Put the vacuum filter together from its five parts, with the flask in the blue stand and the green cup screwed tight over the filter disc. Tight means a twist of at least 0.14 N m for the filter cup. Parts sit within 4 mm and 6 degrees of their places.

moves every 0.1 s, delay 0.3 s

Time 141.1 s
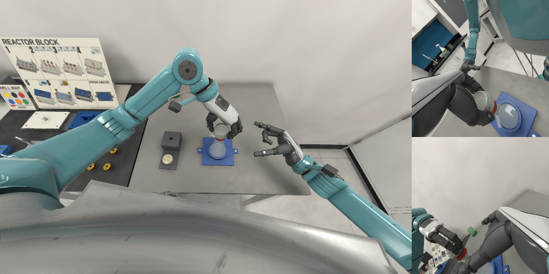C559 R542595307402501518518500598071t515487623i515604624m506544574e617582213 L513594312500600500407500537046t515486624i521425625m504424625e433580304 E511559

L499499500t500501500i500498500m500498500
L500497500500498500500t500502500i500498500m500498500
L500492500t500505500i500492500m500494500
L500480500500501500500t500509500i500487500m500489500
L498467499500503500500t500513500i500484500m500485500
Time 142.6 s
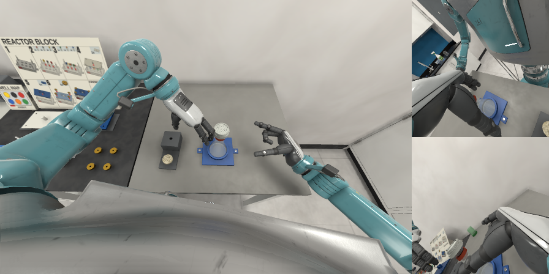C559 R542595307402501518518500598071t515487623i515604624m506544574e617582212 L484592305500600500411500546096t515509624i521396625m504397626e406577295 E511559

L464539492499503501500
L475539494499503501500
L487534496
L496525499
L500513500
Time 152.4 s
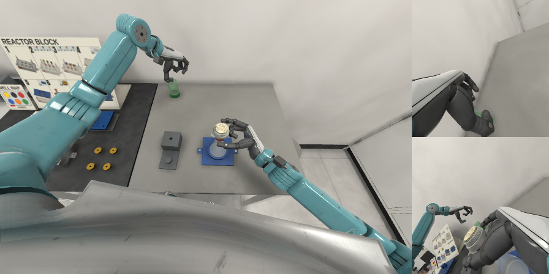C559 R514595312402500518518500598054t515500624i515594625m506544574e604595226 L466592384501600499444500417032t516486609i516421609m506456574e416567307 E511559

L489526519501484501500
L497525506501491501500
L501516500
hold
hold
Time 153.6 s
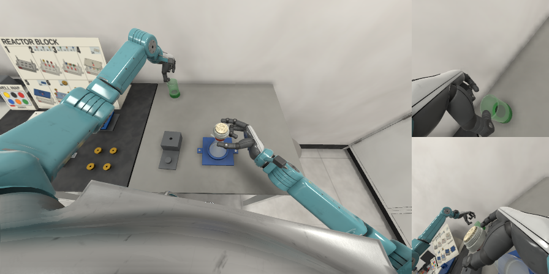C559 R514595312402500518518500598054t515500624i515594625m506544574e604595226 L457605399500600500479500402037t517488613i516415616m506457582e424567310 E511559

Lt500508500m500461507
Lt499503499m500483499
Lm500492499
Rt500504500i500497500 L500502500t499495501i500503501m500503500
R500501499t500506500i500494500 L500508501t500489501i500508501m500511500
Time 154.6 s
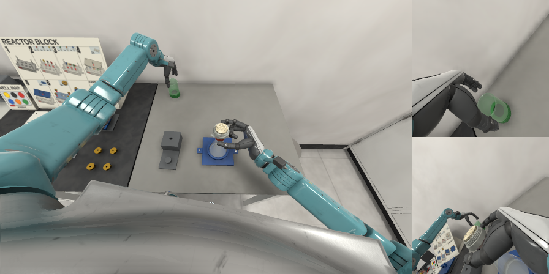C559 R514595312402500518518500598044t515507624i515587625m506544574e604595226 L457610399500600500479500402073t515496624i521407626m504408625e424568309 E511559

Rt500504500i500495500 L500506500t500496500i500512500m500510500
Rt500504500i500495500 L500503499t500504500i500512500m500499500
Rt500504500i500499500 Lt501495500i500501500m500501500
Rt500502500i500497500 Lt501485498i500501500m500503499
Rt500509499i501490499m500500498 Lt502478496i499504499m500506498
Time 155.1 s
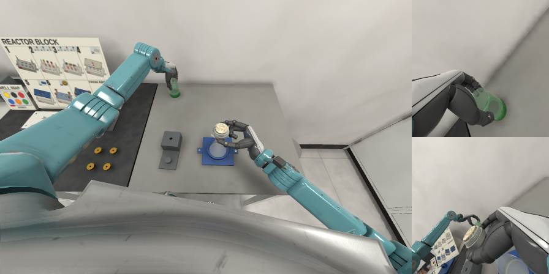C559 R514595312402500518518500598034t515513624i515580625m506544574e604595226 L457615399500600500479500402051t515487625i521421626m504421626e425570308 E511559

Rt501516498i502482497m500500497 Lt501483497i499507499
Rt501517498i502482497m500500497 Lt500482497i500511498m500511498
Rt501519497i502481497m500500497 Lt500483497i500512499
Rm500500497 L500498500t500479495i500514498m501512498
Rm500500497 L500485499t502467491i499520497m501515497
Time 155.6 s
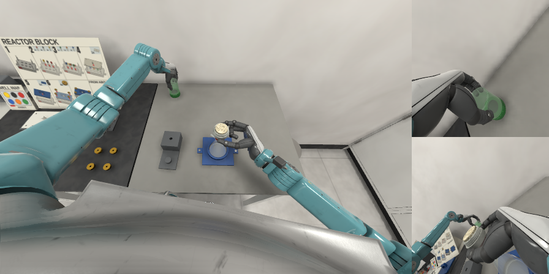C559 R514595312402500518518500598031t515514624i515578625m506544571e604595226 L457615399500600500479500402048t516483624i521419625m504419625e425570308 E511559

Rt501519497m500500497 L503470496t502464490i499521496
L512464482t502464489i499522496m501516496
Rm500500497 L522465467t502465489i499521496
L527470457t502467491i499519497m501515497
Rm500500497 L529473453t501470492i499517497m500514497e490506493
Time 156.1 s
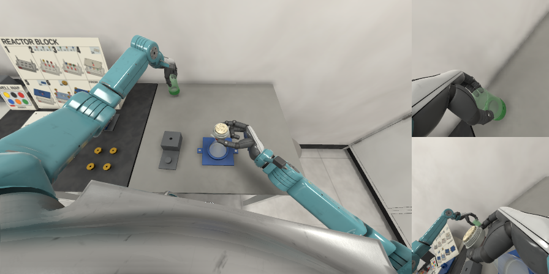C559 R514595312402500518518500598031t515515624i516578625m506544567e604595226 L459605395500600500479500402047t515483624i521421625m504420625e422569308 E511559

L530475451t501472493i499516497m500513497
L530475450t501475494i499514498
Rm500501499 L530476451t501477495i500513498m501512497
L531477454t501478495i500512498
L531477455m501511498
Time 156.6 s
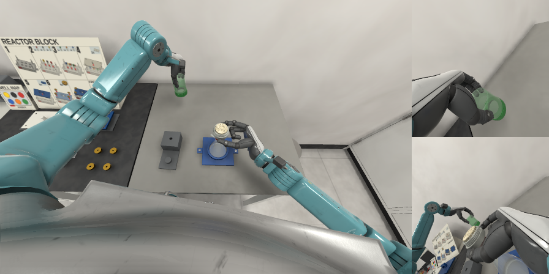C559 R514595312402500518518500598031t515515624i516578625m506544563e604595226 L474590371500600501480501402047t515483624i521421625m503420626e418573305 E511559

L531476454e520496508
L531475452t501476494i499513498m501512497e517484514
L531474451t501474494i499515498m501513497e515470519
L531475451t501473494e513453524
L532474452t501471493i499516497e514440525
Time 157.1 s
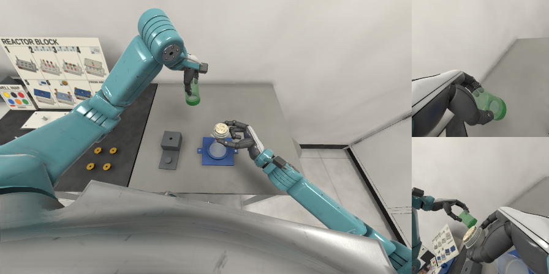C559 R514595312402500518518500598031t515515624i516578625m506545563e604595226 L490578346500600501480501402048t515483624i522421625m504420626e427571308 E511559

L530474453e520434521
L528476454t502472493e525437514
Rt502519497 L526486457e529452507
L523498463e529469502
L514512478e516484500
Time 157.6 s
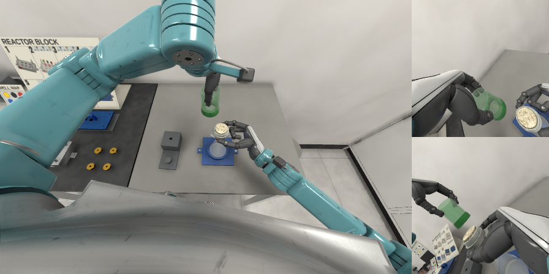C559 R514595312402500518518500598031t515515624i516578625m506545563e604595226 L506564321500600501479501402047t515483624i522421625m504420626e436541319 E511559

L506520493e502493500
L501516500e496495500
L500507501t502473494i499515498e496495500
L500502501e497496500
hold
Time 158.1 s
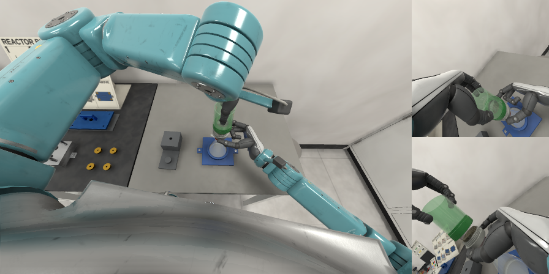C559 R514595312402500518518500598031t515515624i516578625m506545563e604595225 L513570311500600500480500402047t515483624i522421625m504420626e444532319 E511559

hold
hold
Lt502474494i499514498
L500502500
L500505500
L500506500e499498500
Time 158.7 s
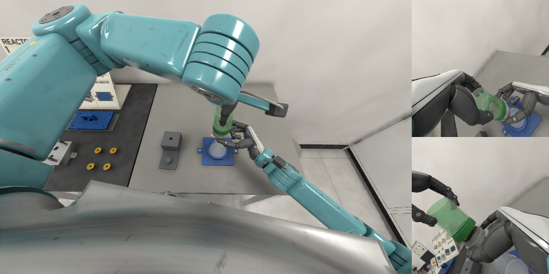C559 R514595312402500518518500598031t515515624i516578625m506545563e604595226 L513570312500600500479500402048t515483624i522421625m504420626e443531320 E511559

L499506500e498497500
L499505500e498498500
L500505500e499499500
L500505500e499498500
L500505499e499498500
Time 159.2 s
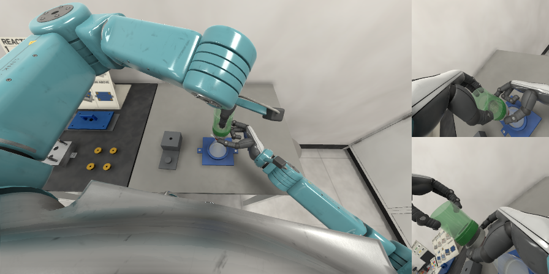C559 R514595312402500518518500598032t515515624i516578625m506545563e604595226 L513573312500600500479500402048t515483624i522421625m504420626e442531320 E511559

L499505499e499499500
hold
L500500500500500500500
hold
Lt503473494i499515498
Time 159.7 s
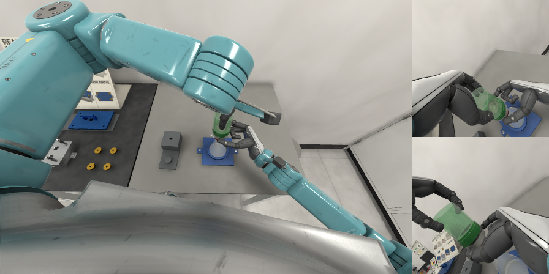C559 R514595312402500518518500598031t516515624i516578625m506545563e604595226 L513574312500600501479501402048t515483624i522421625m504420625e442529320 E511559

R500500500
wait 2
L500501500499508500500e490489499
L500501499499519500500t503465490i499520496m500516496
L499501499499535500500t503463489i499522496
Rt503520497 L499501499499549500500
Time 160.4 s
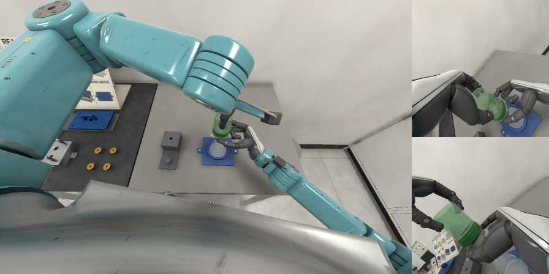C559 R514595312402500518518500598032t516515624i516578625m506545563e604595226 L513574312500600500475500403048t516483624i522421625m504421625e440528319 E511559

L498501499500555500500i499522495
L498501499500555500500
L499501500499552499500
L499501500499549499500
L499501500499548500500
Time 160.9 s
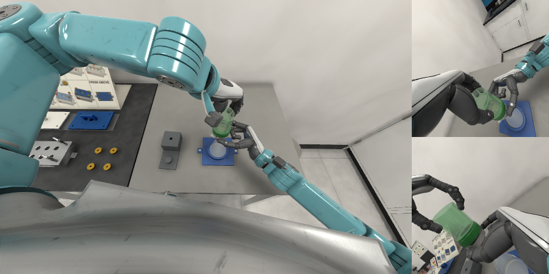C559 R514595312402500518518500598032t516514624i516577625m506545563e604595225 L513574311499600501411499454047t516483624i521421625m503421625e420531316 E511559

L500501500499549500500
L501501500499550500500
L500501500500553500500
L500501500500556500500
L501501500499558500500t502463489e550503506
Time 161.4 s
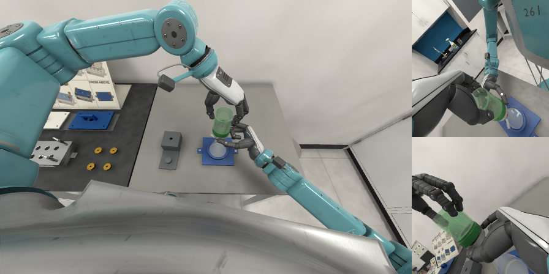C559 R514595312402500518518500598032t516514624i516577625m506545563e604595225 L512574312500600500409500541047t516483624i521421625m503421625e422537317 E511559

L501501499499558500500e553493504
L501501499500558500500e552486500
L501501499500558501500e550474496
L501501499500558501500e548464492
L501501499500557501500e545461488
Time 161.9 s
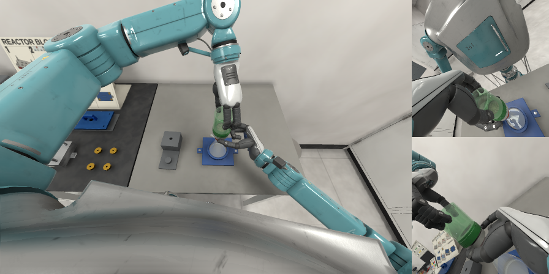C559 R514595312402500518518500598032t516514624i516577625m506545563e604595225 L512574312501600501489500599047t516483625i521422625m503421625e446536319 E511559

L501501500500557501500e536471486
L500501500500557501500e529479487
L501501500500557501500t501463488e522479488
L501501499500551501500e515481490
L501500499500530501500
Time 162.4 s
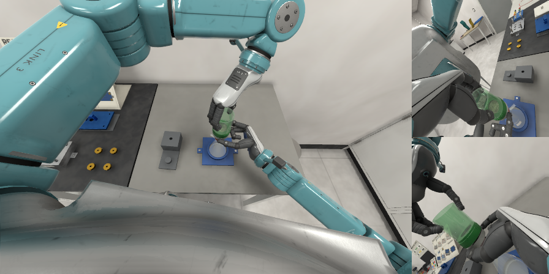C559 R514596312402500518518500598032t516514624i516577625m506545563e604595225 L512575312501600500581499559047t516483625i521422625m503421625e466520314 E511559

hold
L500501500500502500500
hold
hold
L499500500500499500500t500475495i499514498m501511498
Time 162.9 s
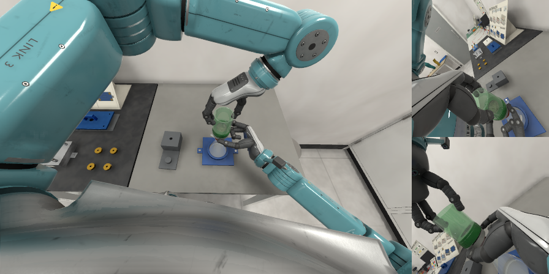C559 R514595312402500518518500598032t516514624i516577625m506545563e604595225 L513575312500600500599500516047t516483624i521422625m503421625e470515311 E511559

L498499500500498500500t500494500i500503500m500503500
L498499500500497500500t500501500i500499500m500499500
L499500499500496500500t500501500i500498500m500498500
L500500499500491500500i500498500m500498500
L500500499500484500500t500501500i500498500m500498500
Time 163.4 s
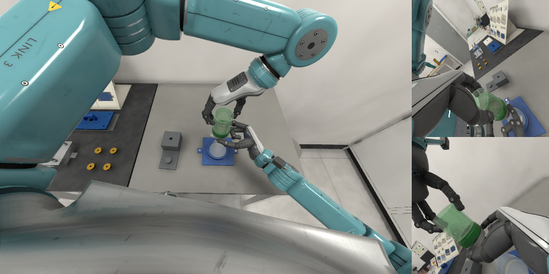C559 R514595312402500518518500598032t516514624i516577625m506545563e604595225 L512574312500600500598500518050t516486625i522421625m503420626e469515312 E511559

L500500500500468500500t500507499i500493500m500494500
L499500499500452500500t500513499i499488500m500490500
L499500499499445500500t500509500i499492500m500493500
L499500499499444500500t500503500i500498500m501498499
L499500499500444500500i500502500
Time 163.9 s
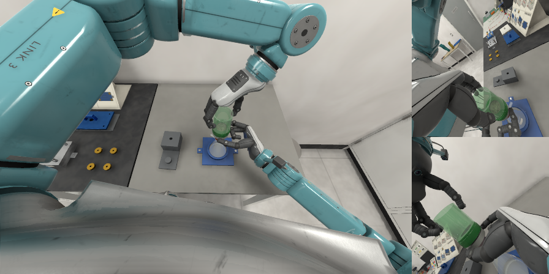C559 R514595312402500518518500598031t516515624i516577625m506545563e604595226 L512574312500600501579500561065t516493624i522412626m503413626e466518314 E511559

L500500499500444500500
L500500499500444500500
L501500499500443499500e449495502
L501500499500443499500
L500500499500444499500e451482491
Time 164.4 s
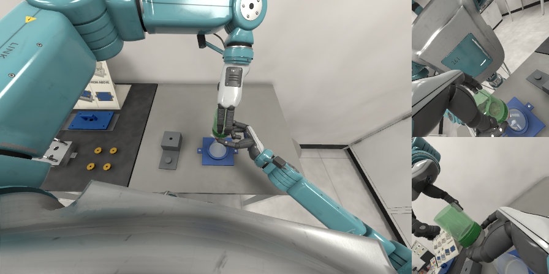C559 R514595312402500518518500598031t517515624i516577625m506545563e604595225 L512574311499600500488499599070t516496624i521410626m504411625e446522318 E511559

L501500499500444499500
L501499499500445499500e471458481
L501499499500449499500
L502499500501454499500e512430467
L501500499500463499500
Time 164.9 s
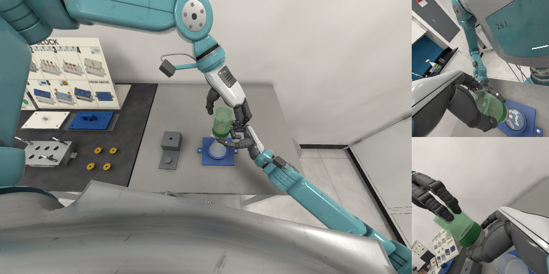C559 R514595312402500518518500598031t517515624i516578625m506545563e604595226 L513575311499600500408499539070t516496624i521410626m504411625e424509313 E511559

L500499500500477500500
L499500500500487500500
L499501501500491500500
L500500500500491500500
L501500499500491500500
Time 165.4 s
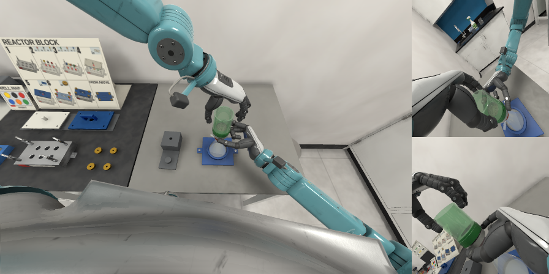C559 R514595312402500518518500598031t517515624i516578625m506545563e604595226 L513574311500600500402500482070t516496624i521410626m504411625e435481298 E511559

L500500499500491500500
L500500500500491500500e520488482
L500499501500491500500e514492487
L501499501500491501500e511494489
L501499500500492501500
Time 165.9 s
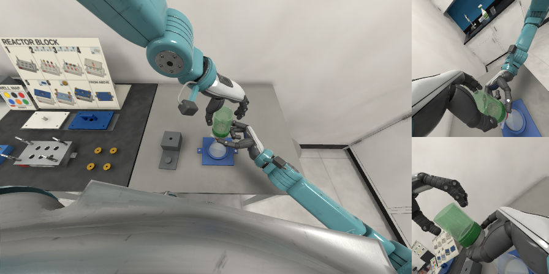C559 R514595312402500518518500598031t517515624i516578625m506545563e604595226 L513574311501600499406500466070t516496624i521410626m504411625e447472287 E511559

hold
L500500499
hold
Rt501520497
hold
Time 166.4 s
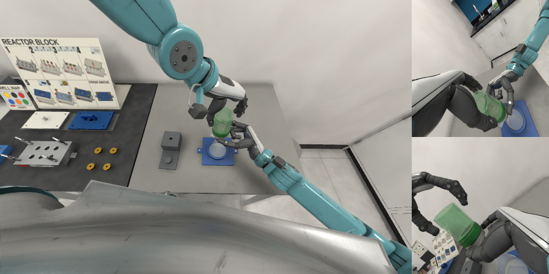C559 R514595312402500518518500598031t517515624i516578625m506545563e604595226 L513574311500600499410500456070t516496624i521410626m504411625e451470283 E511559

hold
L499501501501501500500t500496500i500503500m500503500
L499501501501502500500t500494500i500504500m500505500
L499501500500502500500t499494500i500504500m500505500
L499500500500502499500t499495500i500504500m500505500
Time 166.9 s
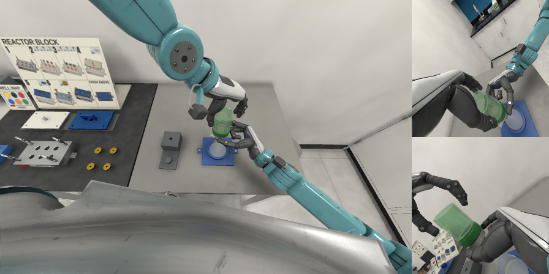C559 R514595312402500518518500598031t516515624i516578625m506545563e604595226 L513574311500600500410500457069t516495624i521411626m504412625e452470283 E511559

L499500500500503500500t500495500i500504500m500505500
L500500500500504500500t500496500i500505500m500505500
L501500499500509500500t500496500i500505500m500505500
L500500498500518500500t500501500i500505500m500499500
L500500498499534500500i500505500m500499500
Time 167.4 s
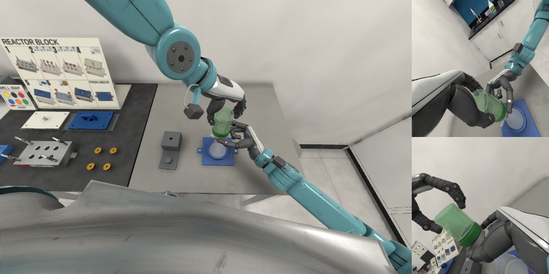C559 R514595312402500518518500598031t516515624i516578625m506545563e604595226 L513574311500600500408500462054t515488624i521418626m504420625e449471285 E511559

L499501500499547500500i500505500
L497501504501552500500i500505500
L497500504501555500500i500506500e487573539
L499499501500557500500i500506500e513553526
L500500499499557500500t500486499i500508498m500504499e533536518
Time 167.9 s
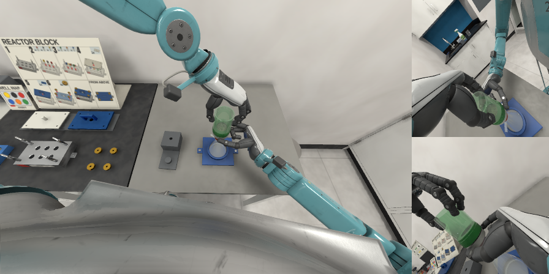C559 R514595312402501518518500598031t517515625i516578625m506545563e604595225 L513575310499600500403499526052t516489624i521426626m504419625e427497308 E511559

Rt500519497 L500501500499557500500t501472496i499515496m500509499
L500500500499557500500t502460490i499523492m500512497
L501500499499558500500t502463491m500509498
L501501499500558501500t502462489i499527491m500511497
L501501499500557501500i499527492e548501492
